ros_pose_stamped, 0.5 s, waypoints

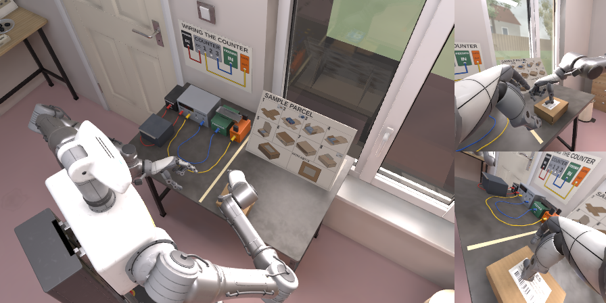R 504 101 59, -5 24 -97, 55 82 17, 24, tips 15 22 123, 17 79 123, 7 47 80, -11 44 71. L 361 184 168, 36 -62 -70, -89 0 -46, 50, tips 11 -6 134, 16 -96 136, 7 -48 81, -11 -44 71. Base. Camera 50 -558 1463, 33 47 -82, 79 -62 -4
right_pose: {position: {x: 0.5042, y: 0.1007, z: 0.0588}, orientation: {x: -0.280, y: -0.952, z: -0.108, w: 0.061}}
right_gripper: {position: 0.0242}
right_thumb: {thumb_x: 0.0150, thumb_y: 0.0225, thumb_z: 0.1228}
right_index: {index_x: 0.0168, index_y: 0.0785, index_z: 0.1235}
right_middle: {middle_x: 0.0068, middle_y: 0.0472, middle_z: 0.0804}
right_ring: {ring_x: -0.0108, ring_y: 0.0436, ring_z: 0.0710}
left_pose: {position: {x: 0.3609, y: 0.1837, z: 0.1685}, orientation: {x: 0.595, y: -0.704, z: 0.382, w: 0.065}}
left_gripper: {position: 0.0500}
left_thumb: {thumb_x: 0.0112, thumb_y: -0.0057, thumb_z: 0.1342}
left_index: {index_x: 0.0160, index_y: -0.0963, index_z: 0.1358}
left_middle: {middle_x: 0.0070, middle_y: -0.0475, middle_z: 0.0806}
left_ring: {ring_x: -0.0108, ring_y: -0.0438, ring_z: 0.0709}
base: {forward: 0.0000, left: 0.0000, turn_left: 0.000}

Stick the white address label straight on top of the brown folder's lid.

right_pose: {position: {x: 0.5094, y: 0.1029, z: 0.0504}, orientation: {x: -0.280, y: -0.952, z: -0.109, w: 0.060}}
right_gripper: {position: 0.0244}
right_thumb: {thumb_x: 0.0150, thumb_y: 0.0222, thumb_z: 0.1226}
right_index: {index_x: 0.0163, index_y: 0.0785, index_z: 0.1234}
right_middle: {middle_x: 0.0068, middle_y: 0.0472, middle_z: 0.0808}
right_ring: {ring_x: -0.0107, ring_y: 0.0437, ring_z: 0.0710}
left_pose: {position: {x: 0.3608, y: 0.1837, z: 0.1683}, orientation: {x: 0.595, y: -0.704, z: 0.382, w: 0.065}}
left_gripper: {position: 0.0497}
left_thumb: {thumb_x: 0.0110, thumb_y: -0.0058, thumb_z: 0.1342}
left_index: {index_x: 0.0161, index_y: -0.0958, index_z: 0.1357}
left_middle: {middle_x: 0.0070, middle_y: -0.0474, middle_z: 0.0806}
left_ring: {ring_x: -0.0108, ring_y: -0.0437, ring_z: 0.0707}
